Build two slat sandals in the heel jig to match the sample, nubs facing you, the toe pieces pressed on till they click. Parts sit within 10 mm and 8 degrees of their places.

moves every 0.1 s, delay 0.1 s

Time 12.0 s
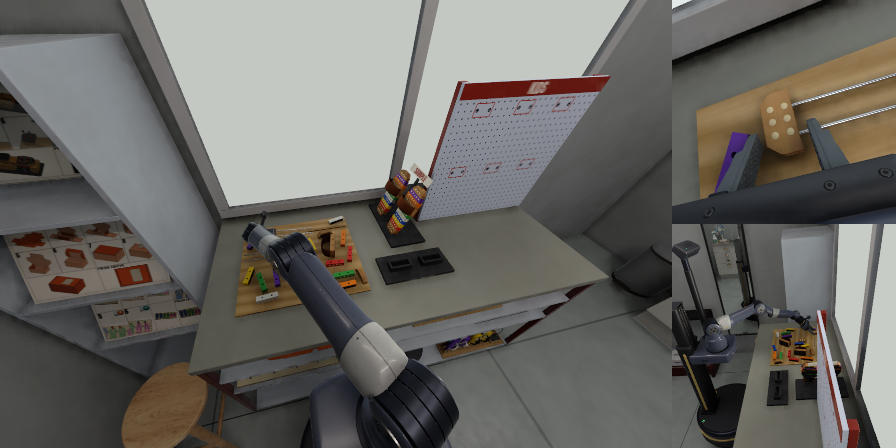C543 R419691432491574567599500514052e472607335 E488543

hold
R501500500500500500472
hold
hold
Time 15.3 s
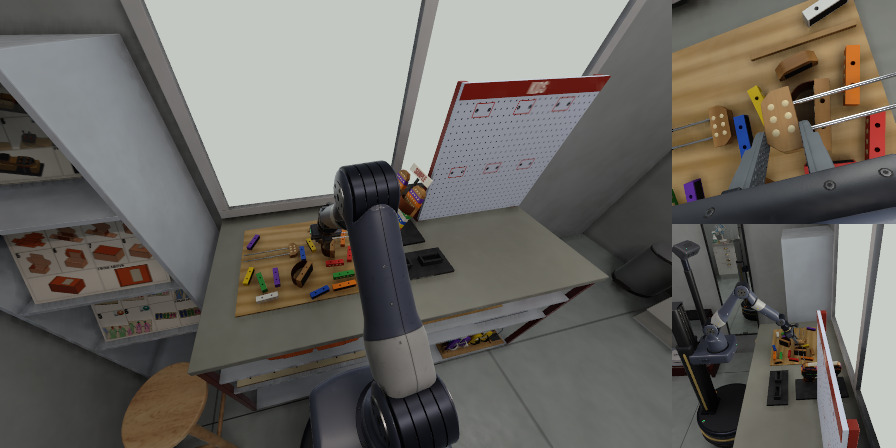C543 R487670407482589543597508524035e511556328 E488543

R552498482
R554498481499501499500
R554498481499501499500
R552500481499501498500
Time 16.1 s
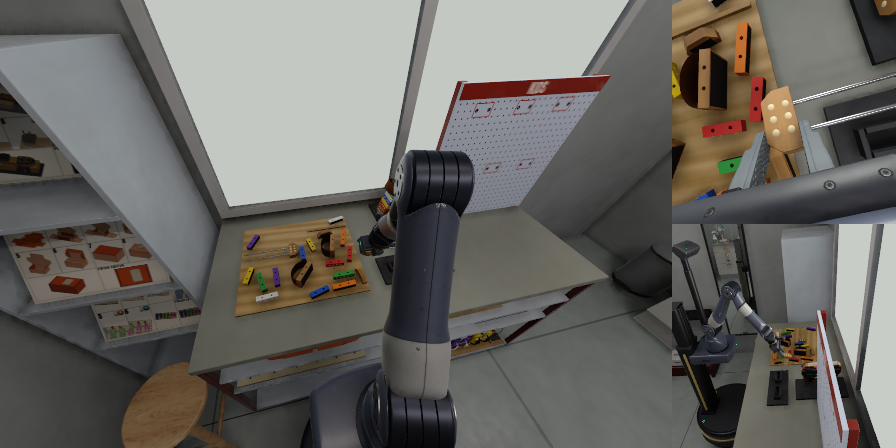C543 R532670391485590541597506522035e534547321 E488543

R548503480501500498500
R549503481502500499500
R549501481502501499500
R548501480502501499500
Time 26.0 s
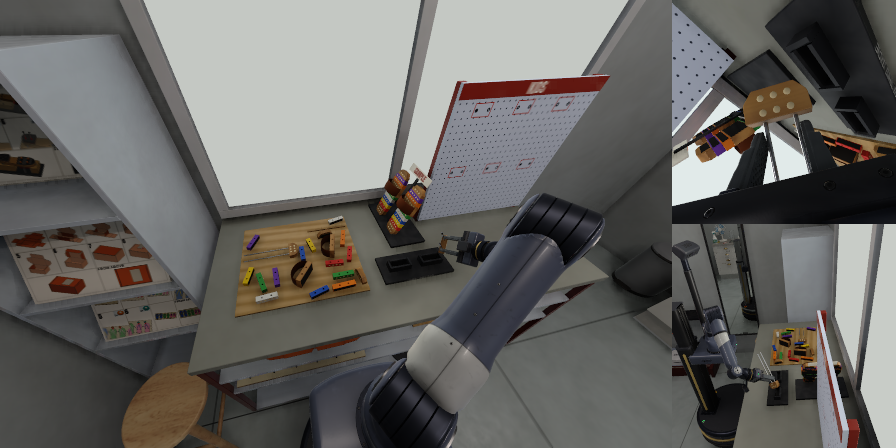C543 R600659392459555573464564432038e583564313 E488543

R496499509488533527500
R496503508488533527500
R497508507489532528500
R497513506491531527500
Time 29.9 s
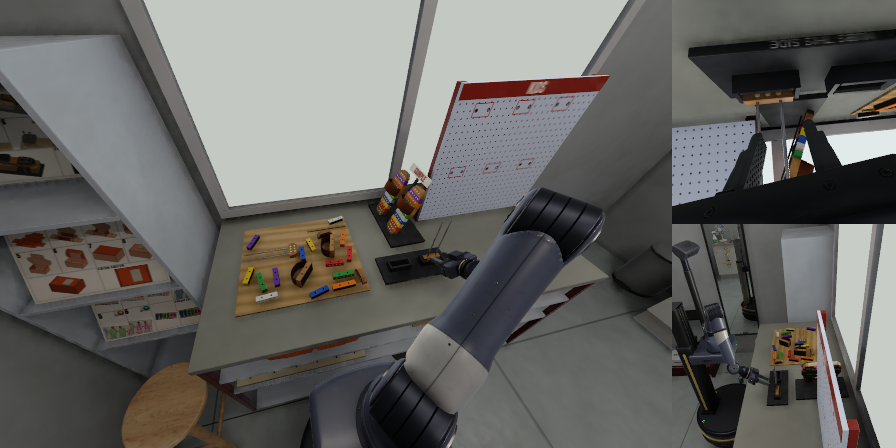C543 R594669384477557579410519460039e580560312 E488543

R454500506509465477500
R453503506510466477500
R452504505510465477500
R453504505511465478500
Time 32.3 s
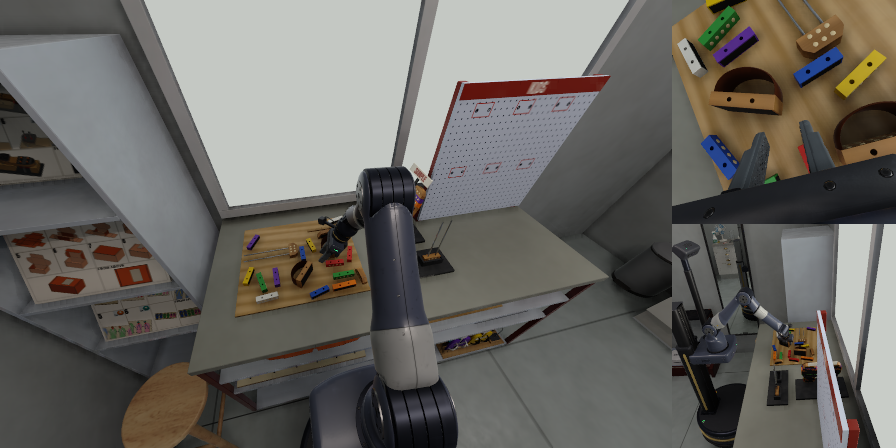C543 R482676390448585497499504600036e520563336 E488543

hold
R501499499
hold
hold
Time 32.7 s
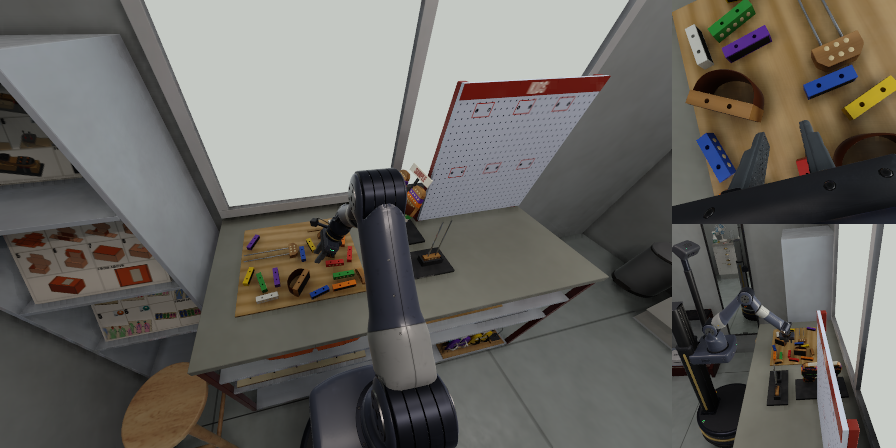C543 R479677389450587494488500599036e518564336 E488543

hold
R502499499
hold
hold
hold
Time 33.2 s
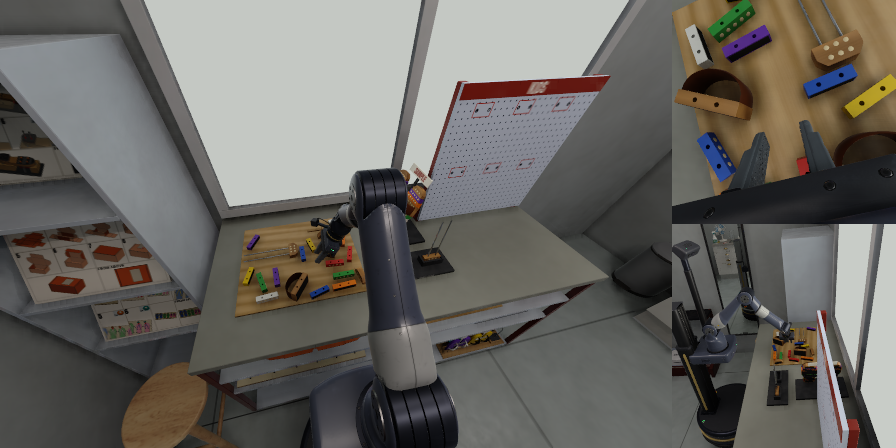C543 R480677389450587494489500599036e518564336 E488543

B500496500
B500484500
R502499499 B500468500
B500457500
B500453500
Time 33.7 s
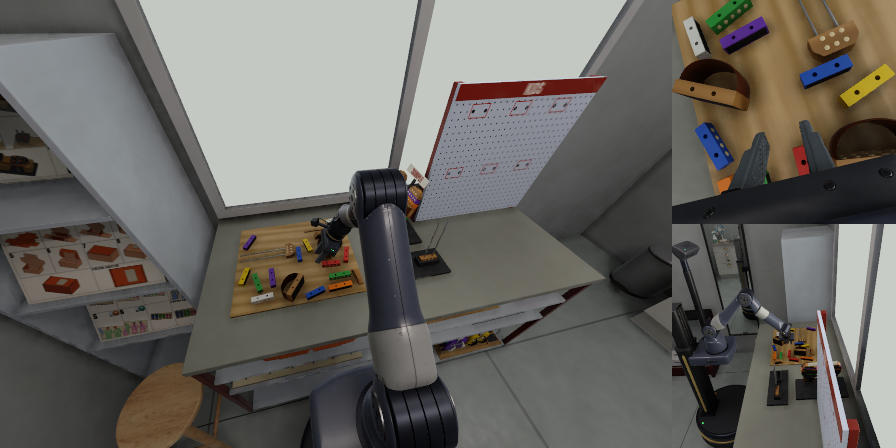C543 R480677389451587494489500599036e519563336 E488543

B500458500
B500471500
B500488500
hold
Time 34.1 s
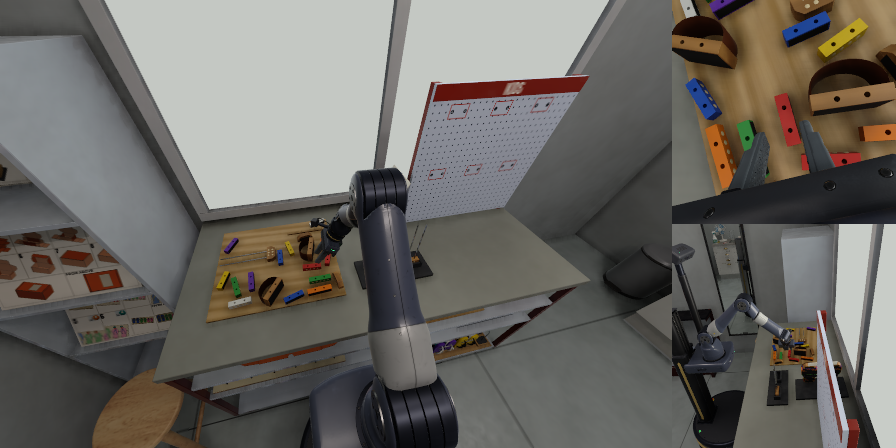C543 R479677389450586494489500599036e517564336 E488543

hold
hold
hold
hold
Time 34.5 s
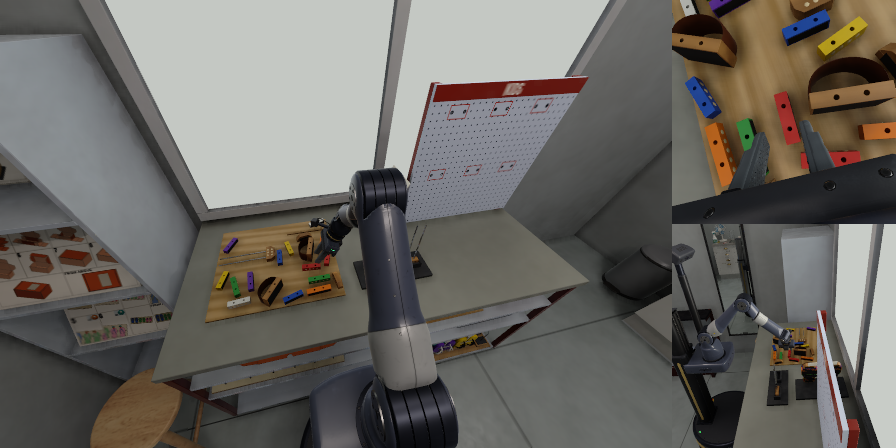C543 R480677389450587494489500599036e518563336 E488543

hold
R500510500
R499522500
R498527500
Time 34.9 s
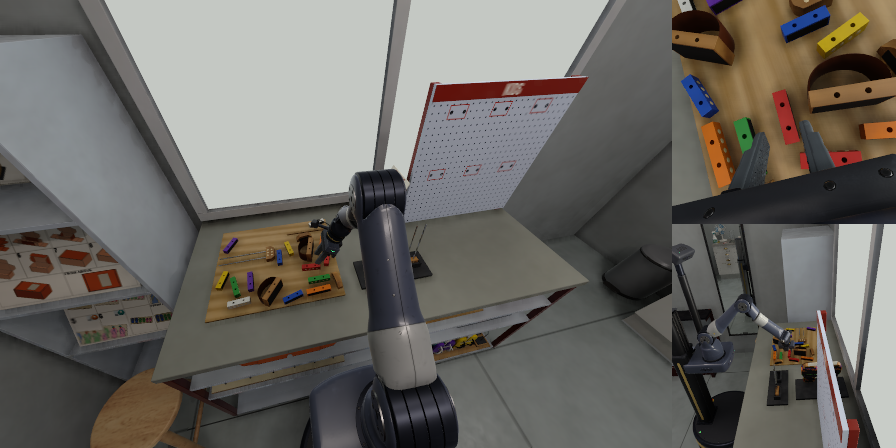C543 R480680389450587494489500599036e518565337 E488543

R498525500
R499522501
R501517500
R501510500
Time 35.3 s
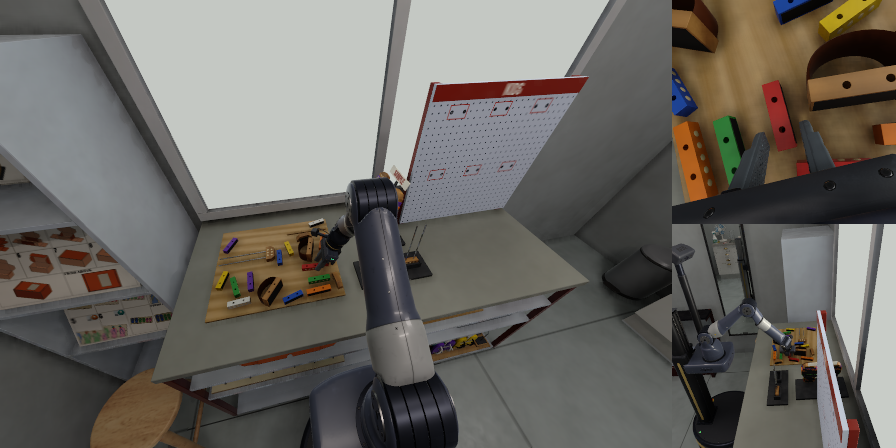C543 R479691390450587494489501599036e517572342 E488543

hold
hold
R501499499501499500473
R501499499
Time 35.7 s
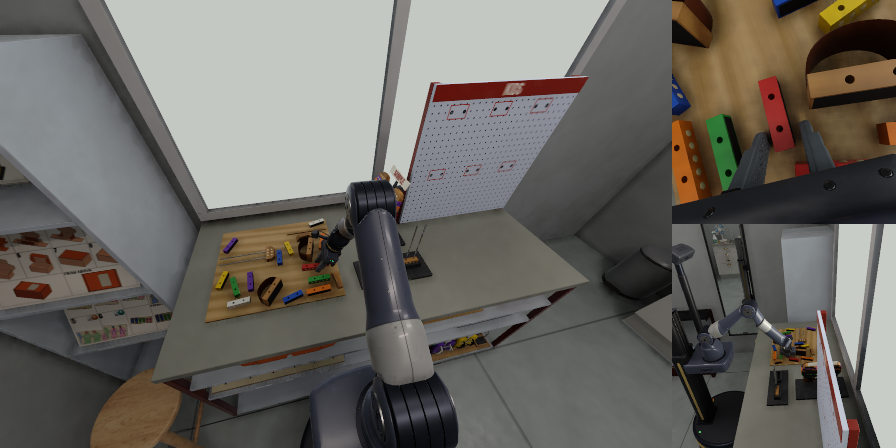C543 R479693390450587494489500599036e516574343 E488543

R500499499500500500500
hold
hold
hold
R501497499
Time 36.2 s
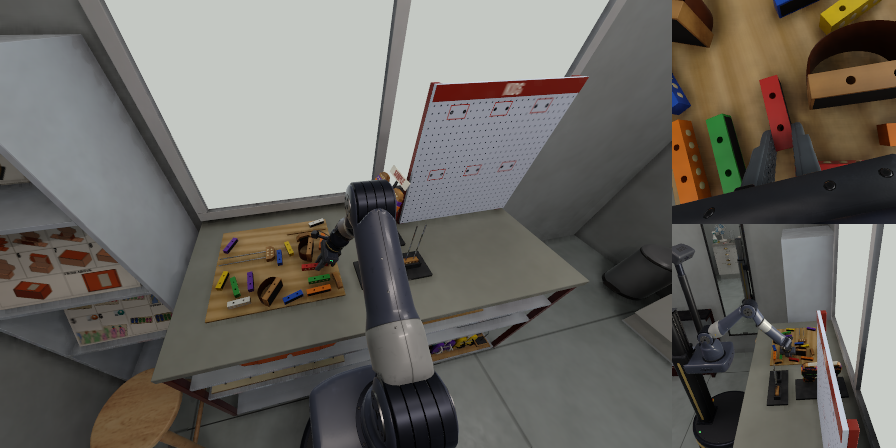C543 R479693390450587494488500599020e516574343 E488543

R501490500
R501482500
R501475499
R501470498
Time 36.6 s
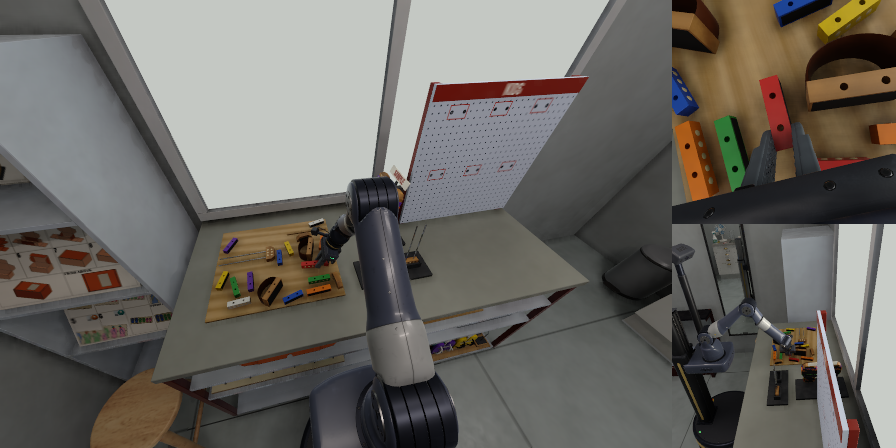C543 R479687390450587494488500599019e517571342 E488543

R501472498
R500477499
R500487500
hold
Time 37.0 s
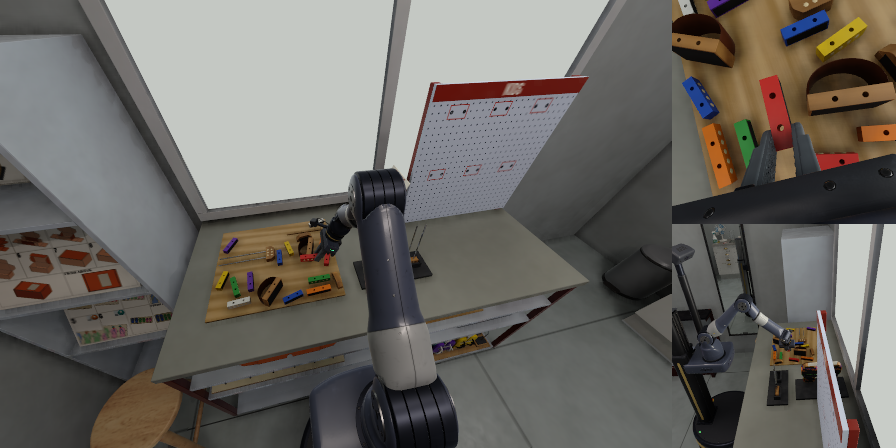C543 R479676390450587494488500599019e518564337 E488543

hold
hold
R512493499500499500500
R525486500
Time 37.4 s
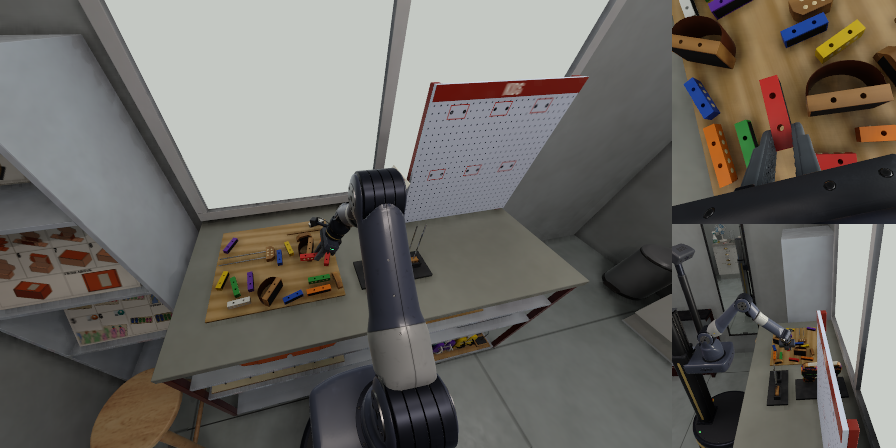C543 R479676390450587494488500599019e518564336 E488543

R537479501500498499500
R543476500500497499500
R546473501500497499500
R546472501500498499500
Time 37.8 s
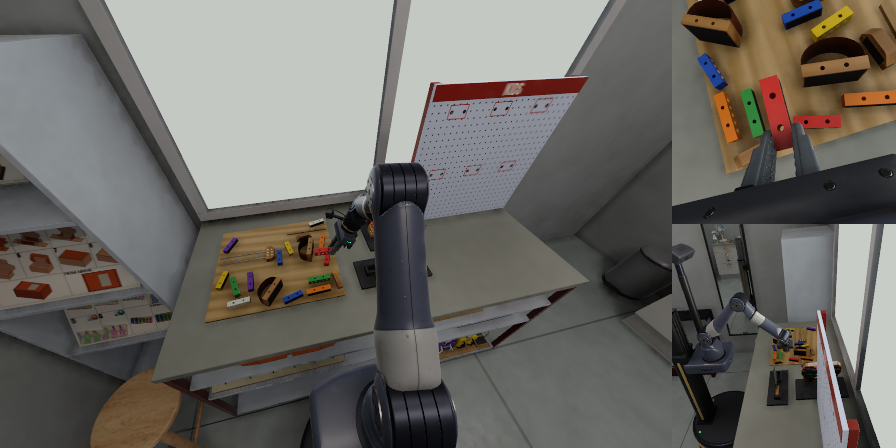C543 R496667390451587492485500599019e525559333 E488543

R547470502500498499500
R548470502
R548471503500499500500
R547472504500499500500
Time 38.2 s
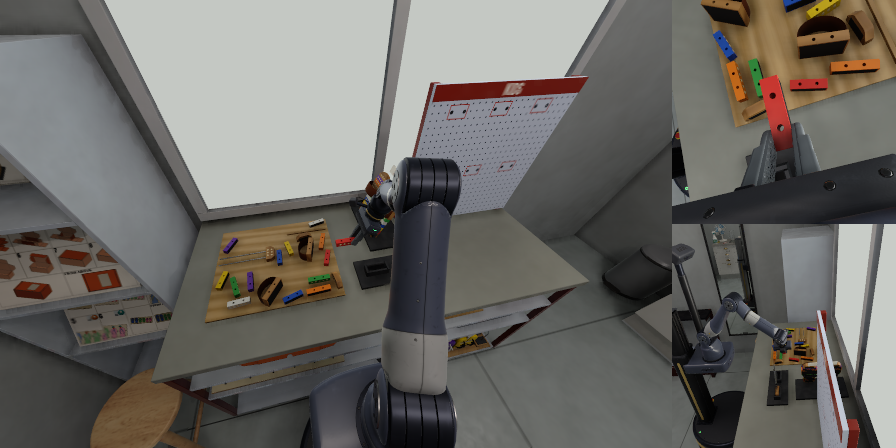C543 R517654392452588492482500598019e535554328 E488543

R546472503
R548471502
R547473501
R547474500
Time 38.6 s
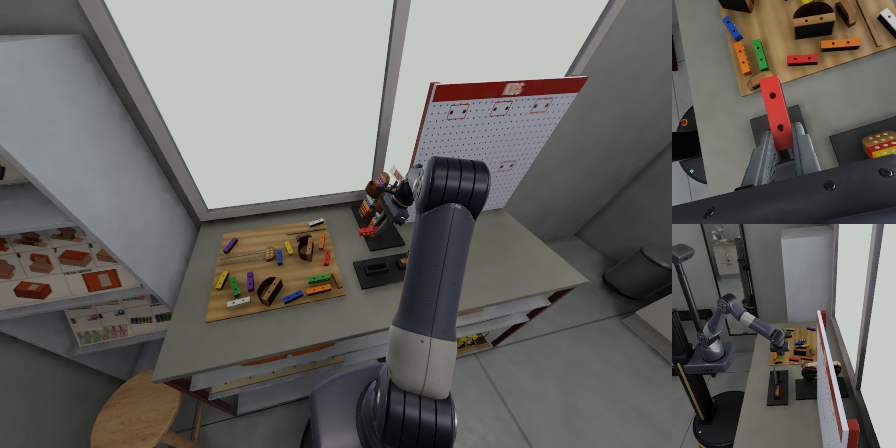C543 R537642393452588491482500598019e544553325 E488543

R547475500500500501500
R547475500
R548475499
R547476498
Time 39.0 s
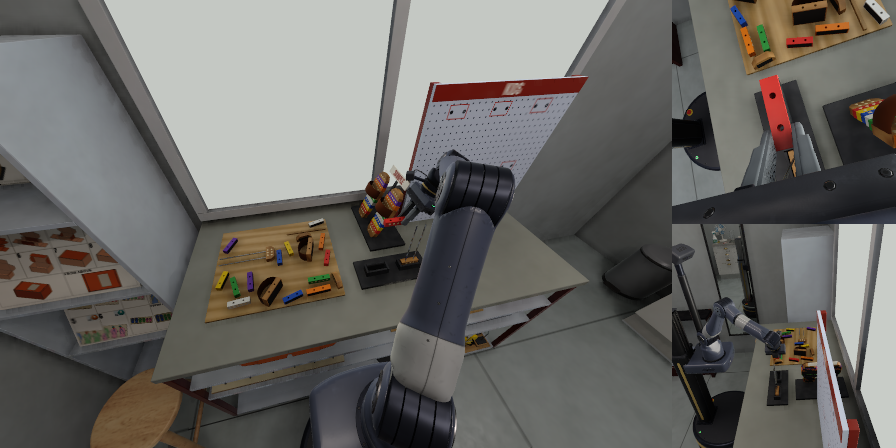C543 R558631393451587491482500598019e553554324 E488543

R547480496500498501500
R541488494
R525505496499499501500
R509518499
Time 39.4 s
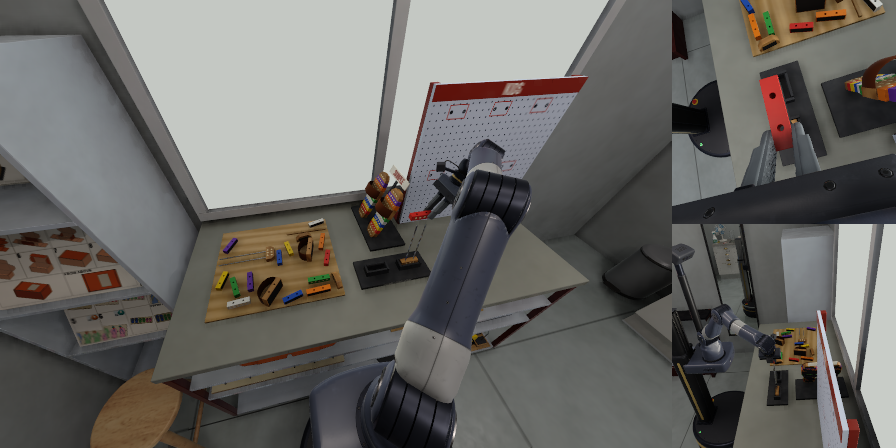C543 R577624392451586490480499598019e563559325 E488543

R500515500
R499506499
hold
hold
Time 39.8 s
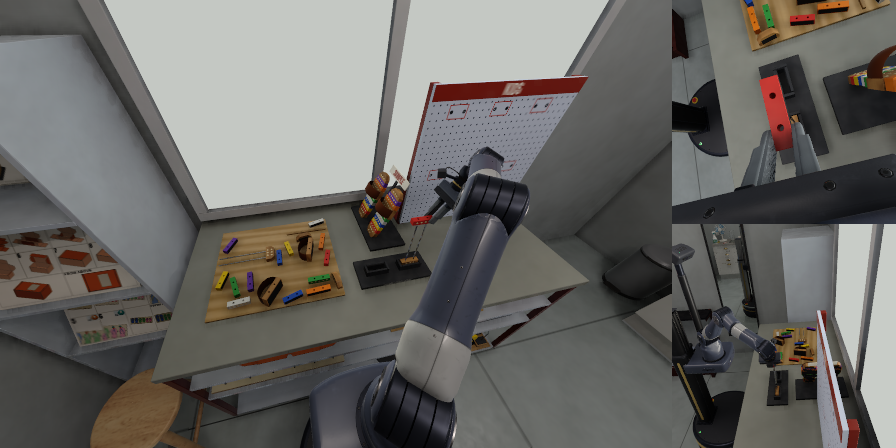C543 R578630392450586490480500598019e565562326 E488543

hold
hold
R499499499
R498499499
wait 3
R504504502501500499500
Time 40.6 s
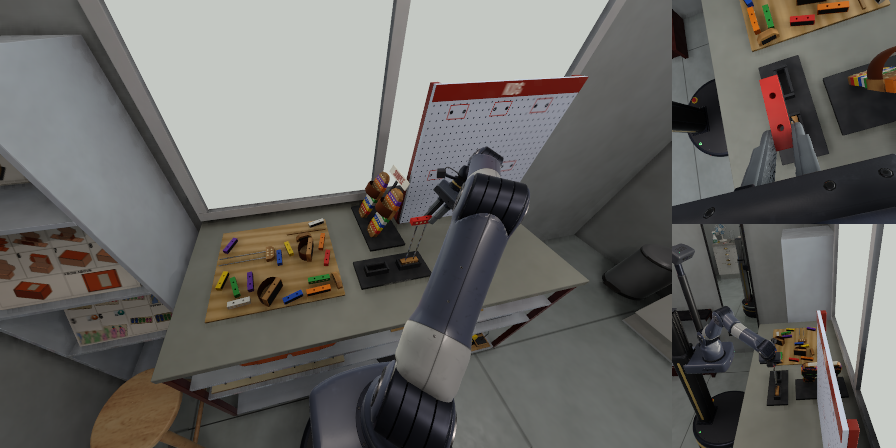C543 R577629392450586490480500598019e564562326 E488543

R507509505
R505509504
R502507501
R500507499
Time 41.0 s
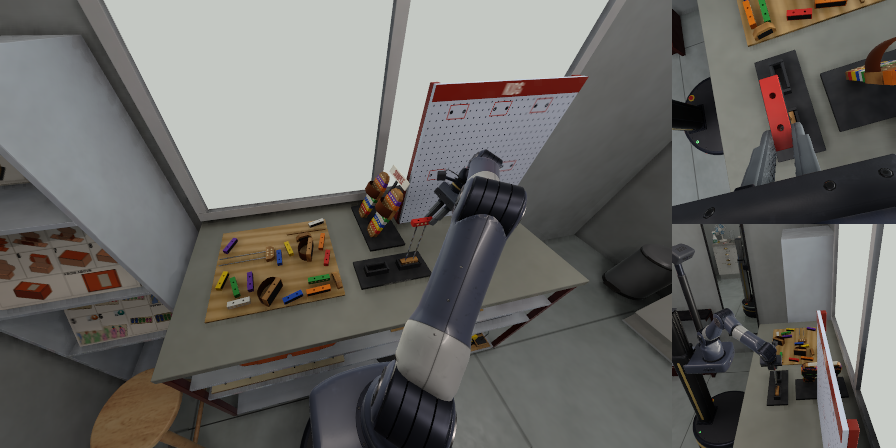C543 R579633393451587490480500598019e566564328 E488543

R500508498
R500505498
hold
hold
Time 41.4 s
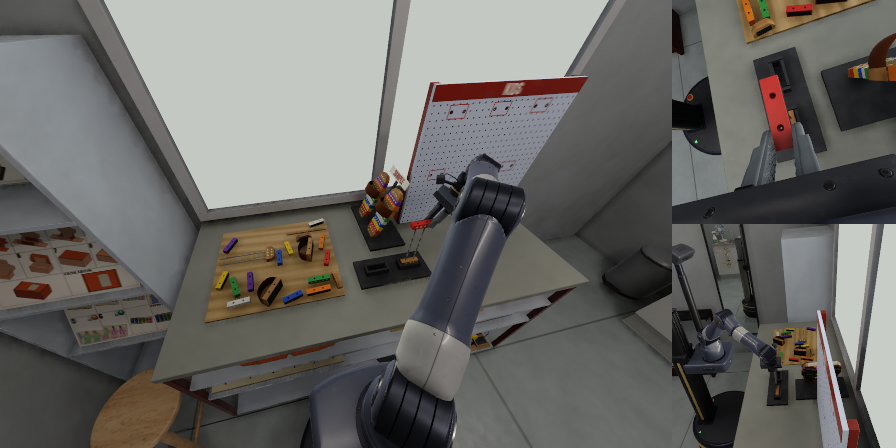C543 R579636393451587490480500598019e566565328 E488543

R500515499
R500531499
R500540500
R501542500
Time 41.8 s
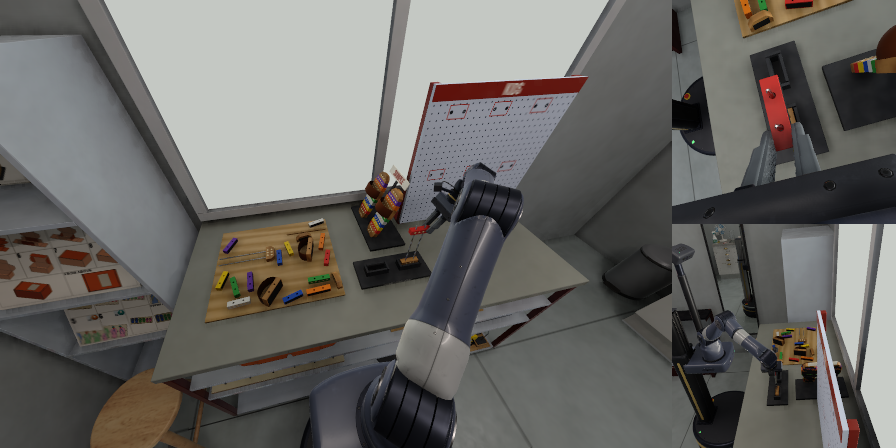C543 R580645393451587490480500598019e567567329 E488543

R501544499
R500544499
R499543499
R499542498
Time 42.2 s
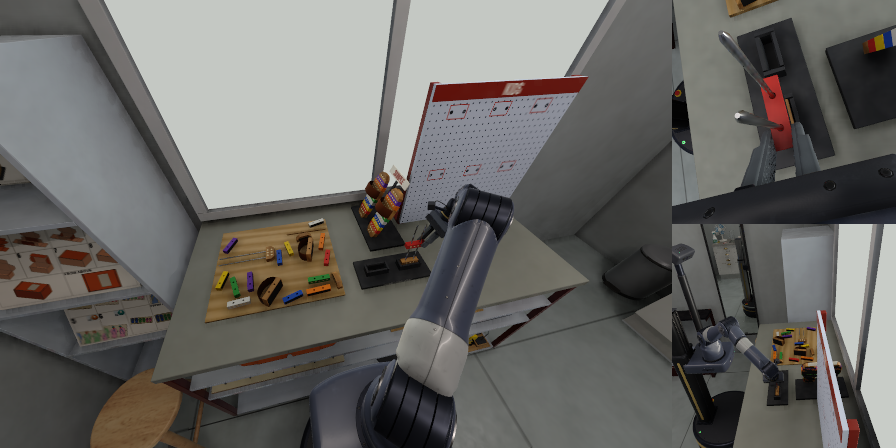C543 R580664393451587490480500598019e569575333 E488543

R500537499
R500532499
R499522499
R499511499500500500515
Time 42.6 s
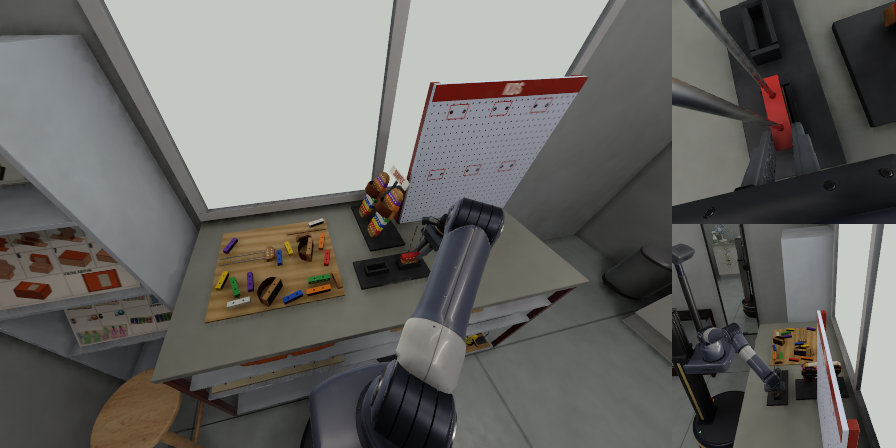C543 R580680393451587490480500598019e572583337 E488543

R499504499500500500512
hold
hold
hold
hold
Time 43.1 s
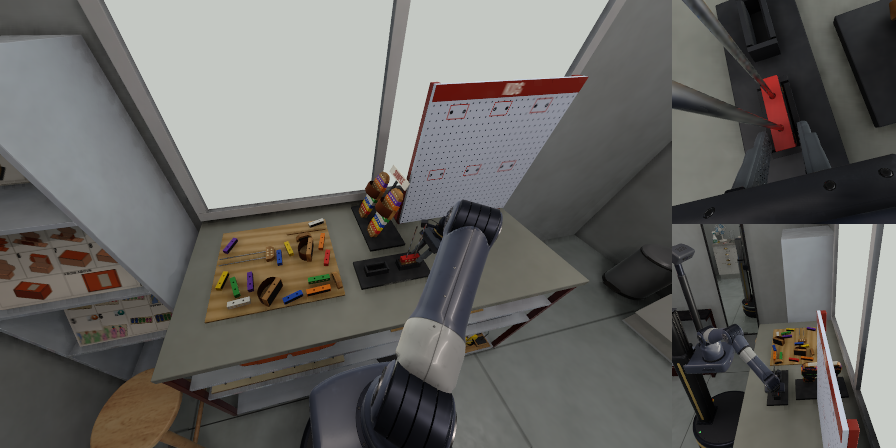C543 R579682393451587490480500598031e572585338 E488543

R506487501
R511475502499503499500
R512465493495513498500
R509462481491525498505
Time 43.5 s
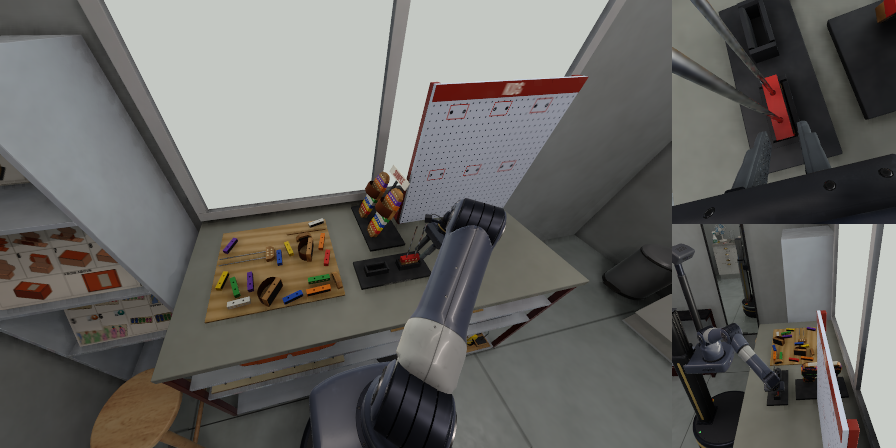C543 R583675393452587491484502599031e572583337 E488543

R499464471487534497500
R486470466484539497500
R473477465483539496500
R464484466482536496500
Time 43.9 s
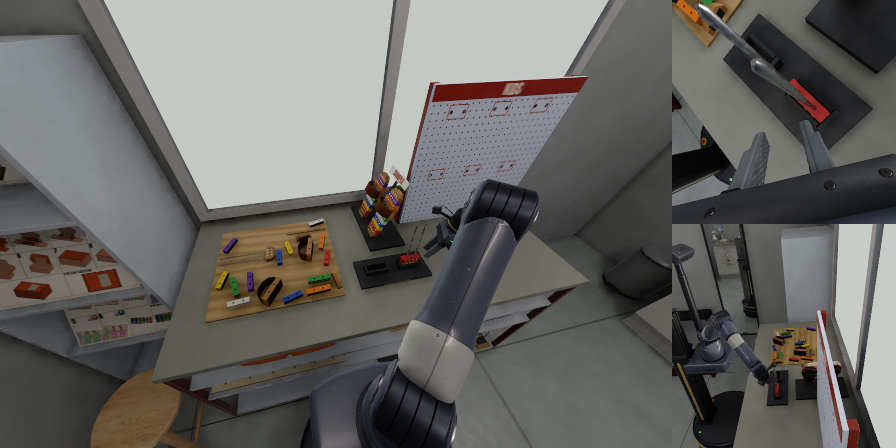C543 R580661381453588498536521591036e570565326 E488543

R455489473483530495500
R450492482485524495500
R448495489488518495500
R448497491489513494500
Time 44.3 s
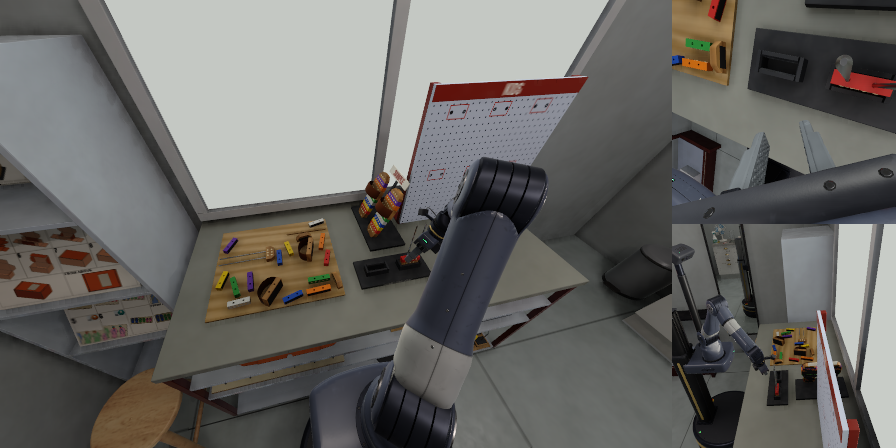C543 R560657371458591497571535561036e557549316 E488543

R448499494491509493500
R449501497493506493500
R449502499494503494500
R449501500496501494500
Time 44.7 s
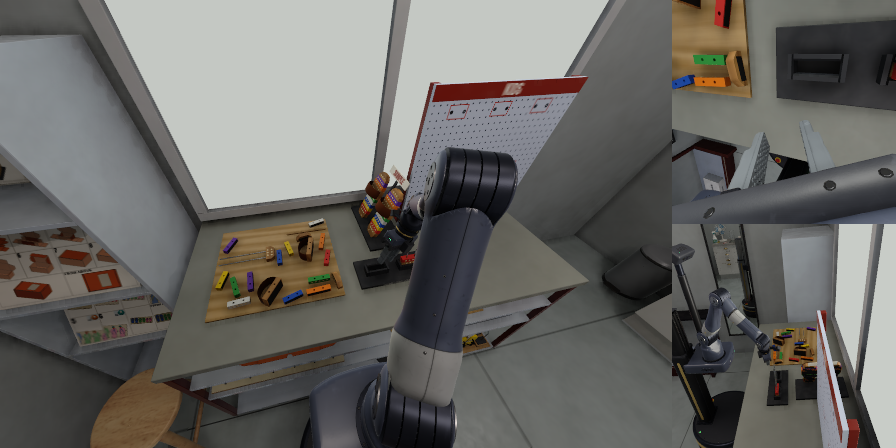C543 R537657369468594490582533547036e543545315 E488543

R450501501497501494500
R448501502498500494500
R448502501499499494500
R446503500500500494500
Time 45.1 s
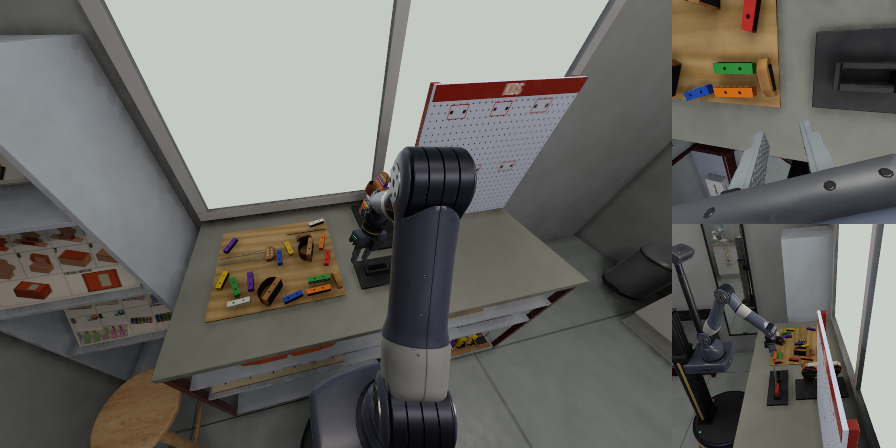C543 R515658370477596486585527545036e531544316 E488543

R445504498501501494500
R446503496502501495500
R448503496503503496500
R451503497503505496500
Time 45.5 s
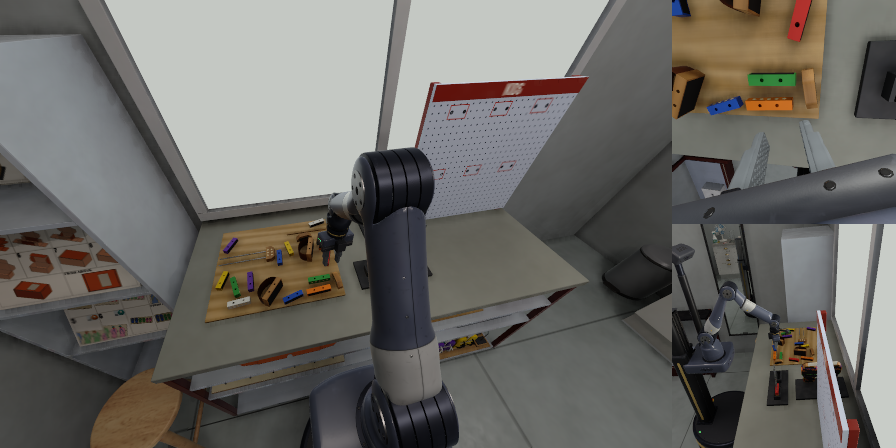C543 R491659370486598487588518544036e517545316 E488543

R451503497504507496500
R449502498505508496500
R449502500505509497500
R446503501506509497500
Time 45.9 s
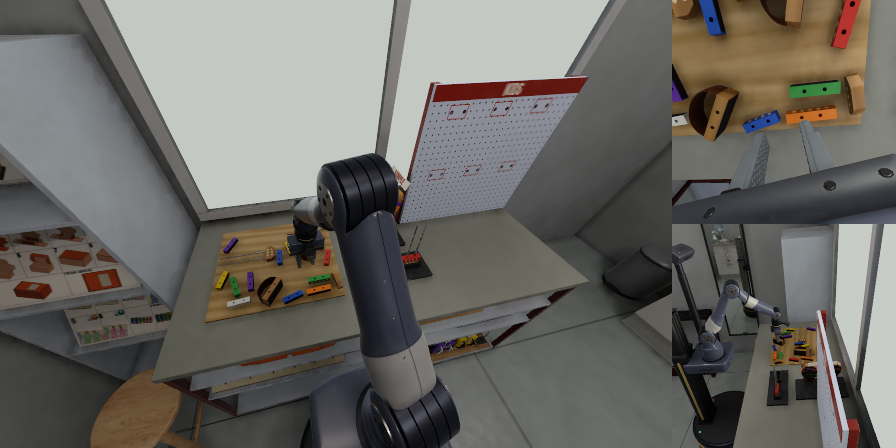C543 R469661369492600495593509535036e505547315 E488543

R447504502507510497500
R446505502507510498500
R449507503508509498500
R450509504509509498500
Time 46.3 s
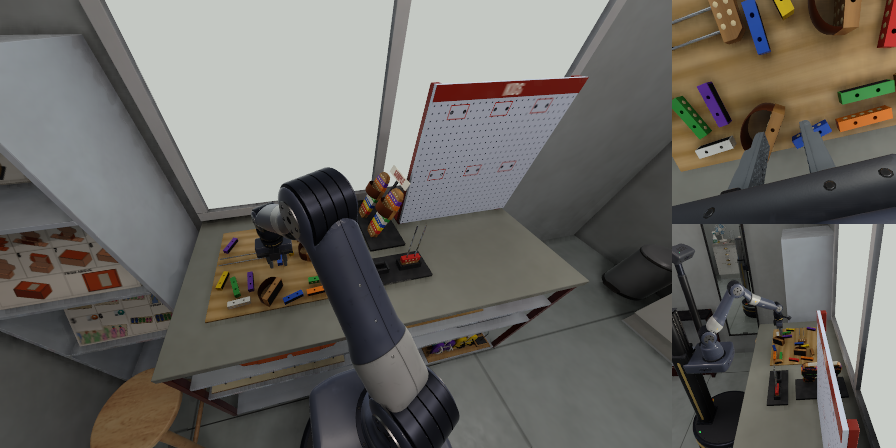C543 R445663370497600506598502521036e492553314 E488543

R450508503510508499500
R450508501510508499500
R450509500511508499500
R450512500512507499500
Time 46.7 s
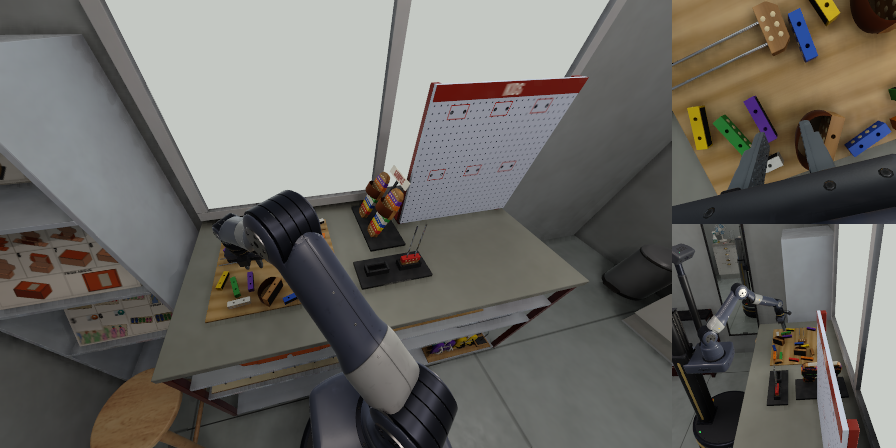C543 R423667372502598520600497509036e478562313 E488543

R449513497513506500500
R449514493514506502500
R451515490514505503500
R456516489513504503500
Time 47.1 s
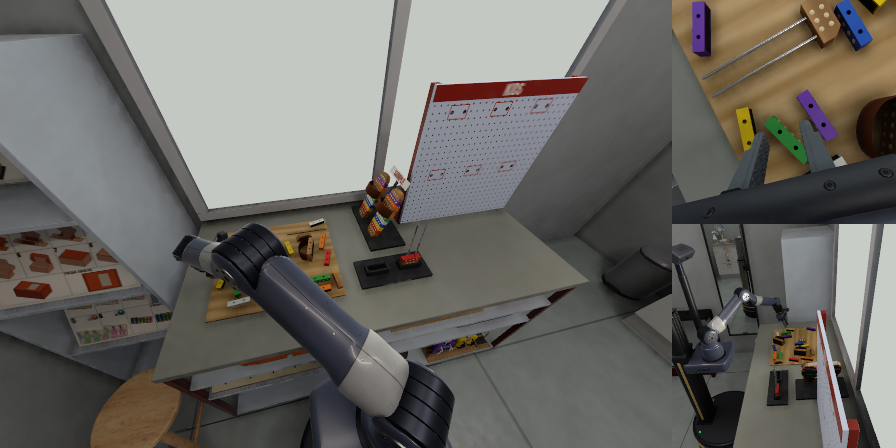C543 R400674370504592538600496498036e463576309 E488543

R469519491510503503500
R484520495506502502500
R494513498
R499504499
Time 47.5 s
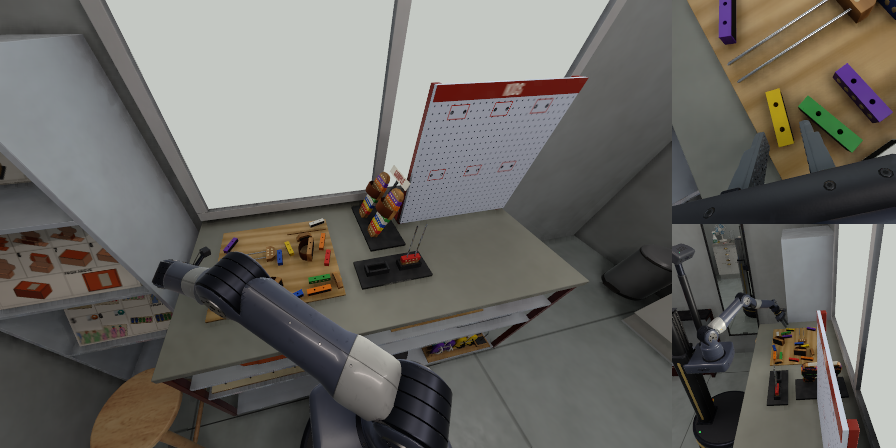C543 R388682367504587549600499494036e453589305 E488543

hold
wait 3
R502499500
hold
hold
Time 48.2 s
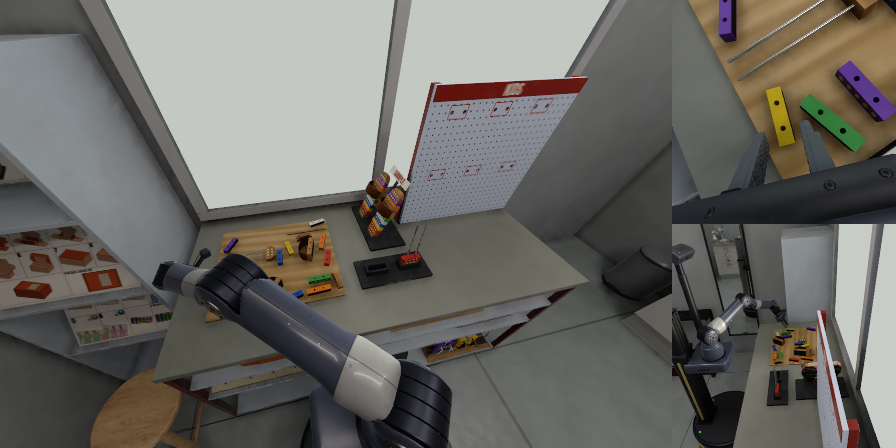C543 R388683367503587549600500494036e453590305 E488543

hold
R500509501501500500500
R498519502
R498523502
R500517501501500501500
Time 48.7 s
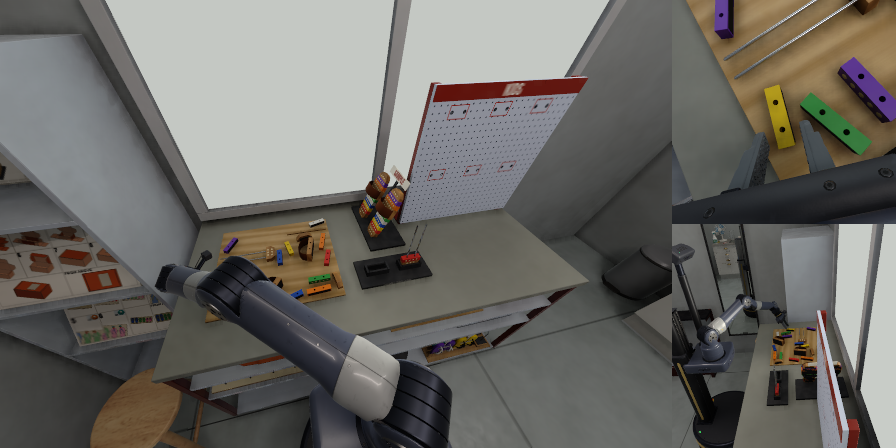C543 R388687368504587550600500494036e452594305 E488543

R502509500
R501503499
hold
R501499499500500500473
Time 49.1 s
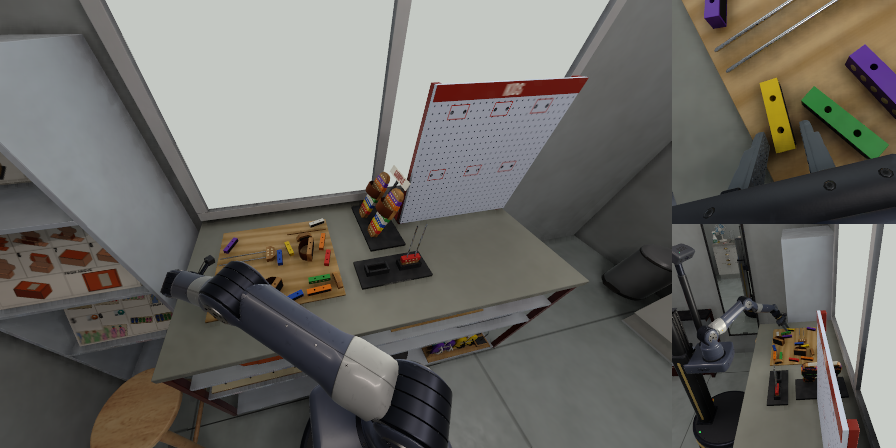C543 R388692368503586551600500494036e451598306 E488543

hold
hold
hold
hold
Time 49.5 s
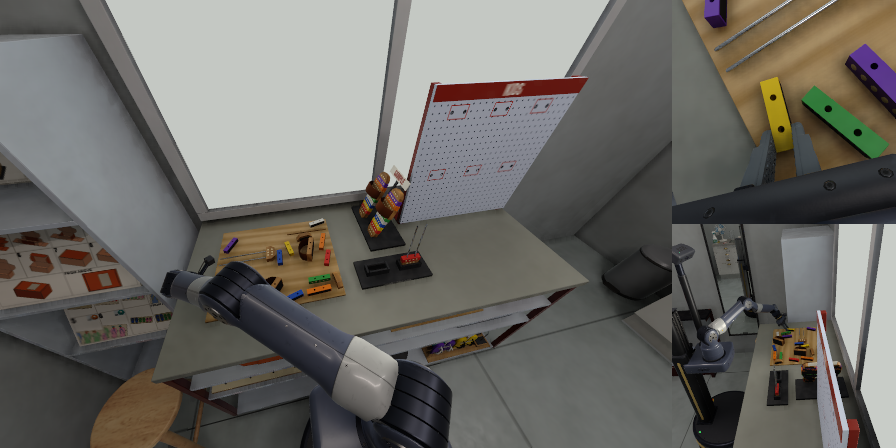C543 R388692368503586551600500494020e451598306 E488543

hold
R501497500
R500490500
R500482500
R500474500
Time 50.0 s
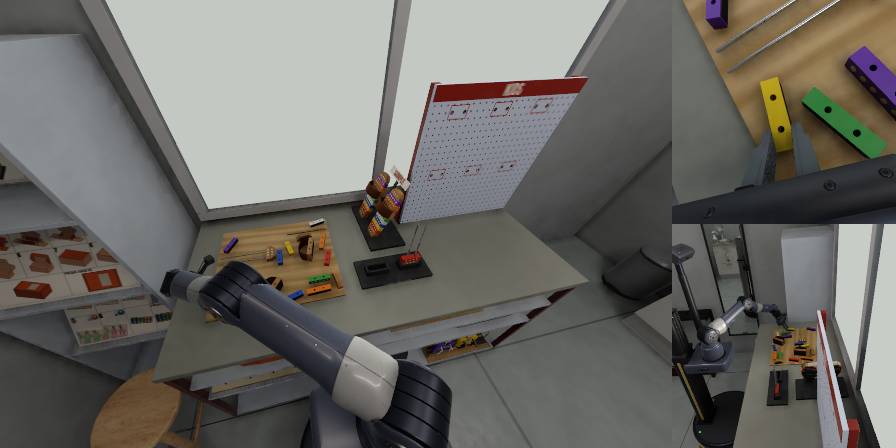C543 R388691368503586551600500494019e451597305 E488543

R500469501
R501471500
R502477500
R502487499
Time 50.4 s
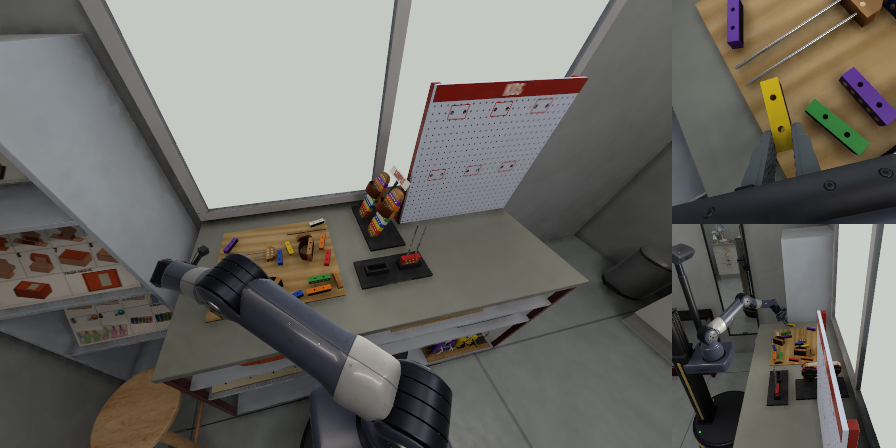C543 R387679368503586551600500494019e453590305 E488543

hold
hold
hold
R516494501499500500500
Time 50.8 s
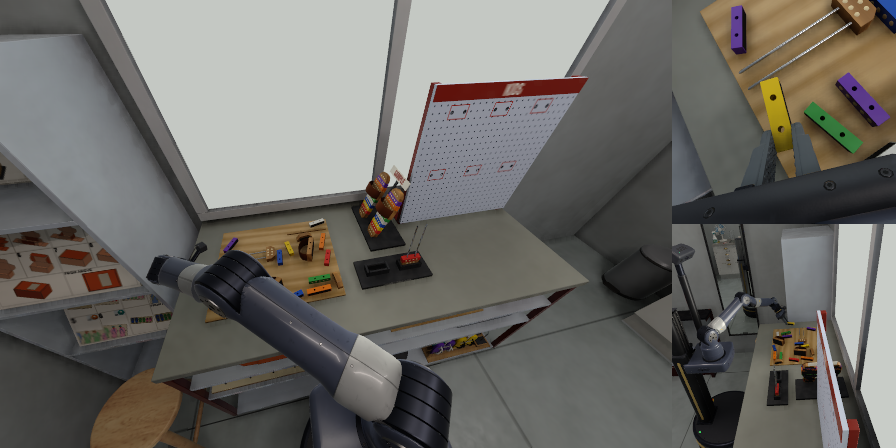C543 R387676368503586551600500494019e454588304 E488543

R532490502499500499500
R544487504498498497500
R549487505496497494500
R554484505494496491500
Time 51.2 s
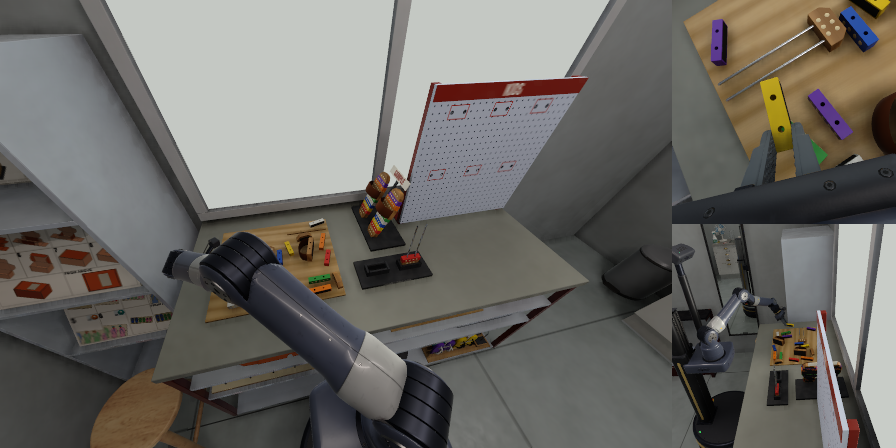C543 R402672370505587549600497496019e459577305 E488543

R555484504492494489500
R556485504489492488500
R555487504487490489500
R555488505486489490500
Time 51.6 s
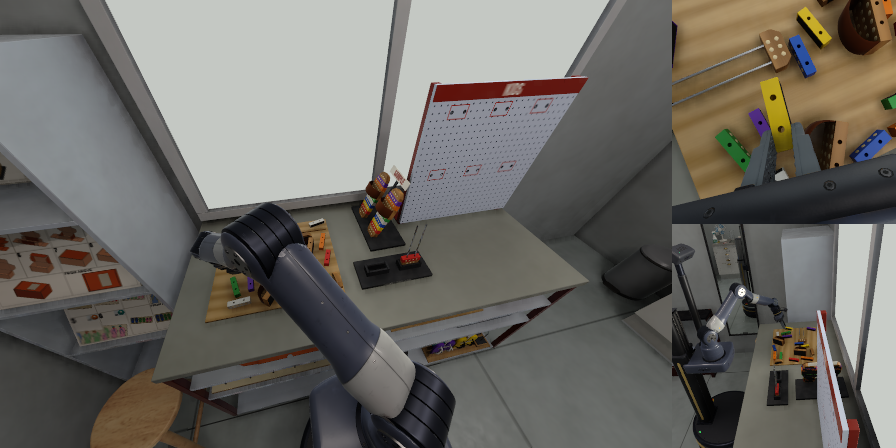C543 R425666372514592537598482508019e471564308 E488543

R555488506485488491500
R553487506484487493500
R552486506484486495500
R551486505484485497500
